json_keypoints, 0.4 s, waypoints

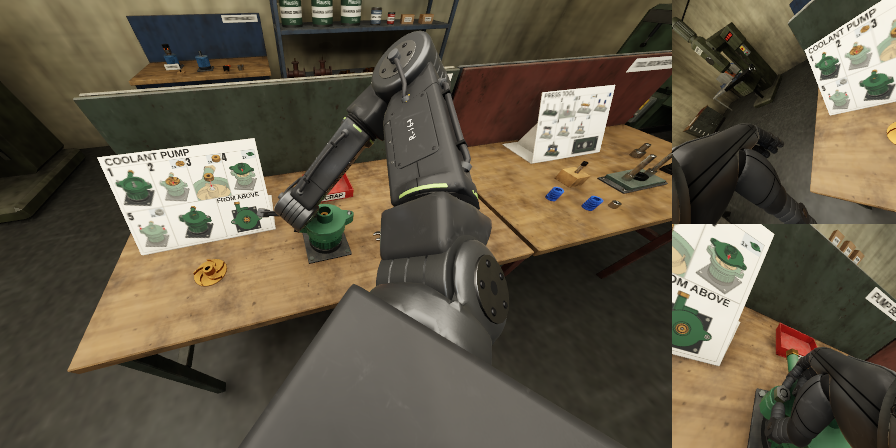R 435 -372 118, 18 1 -98, 44 -90 7, 10, tips 15 21 90, 15 52 92, 5 37 62, -8 34 55, -17 33 50. L 559 103 305, 0 0 -100, -100 0 0, 81, tips 13 10 103, 18 -89 104, 3 -90 105, -11 -90 102, -24 -88 86. Base. Head -56 48. Camera 99 -66 599, 38 -56 -74, -83 -56 0
{"right": {"points": [413.0, -373.6, 236.1, 428.5, -358.7, 117.1, 441.8, -385.9, 119.3], "thumb": [14.5, 21.5, 90.1], "index": [14.7, 52.2, 92.2], "middle": [5.4, 36.8, 62.0], "ring": [-8.0, 34.2, 55.4], "little": [-17.5, 33.0, 50.0]}, "left": {"points": [559.6, 102.4, 425.0, 509.1, 102.5, 305.1, 609.7, 102.6, 304.9], "thumb": [12.6, 10.3, 103.3], "index": [17.7, -89.1, 104.2], "middle": [3.3, -89.6, 105.2], "ring": [-10.6, -90.1, 102.1], "little": [-23.7, -87.9, 85.7]}, "base": [0.0, 0.0, 0.000], "head": [-0.970, 0.830]}

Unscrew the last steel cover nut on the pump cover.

{"right": {"points": [413.0, -373.7, 236.0, 430.9, -363.2, 117.4, 439.7, -381.1, 118.8], "thumb": [14.6, 30.8, 87.1], "index": [16.0, 43.5, 87.8], "middle": [5.5, 36.9, 57.4], "ring": [-8.0, 34.2, 52.0], "little": [-17.6, 33.1, 46.7]}, "left": {"points": [559.6, 102.2, 425.0, 508.9, 102.4, 305.2, 609.5, 102.5, 304.9]}, "head": [-0.969, 0.830]}
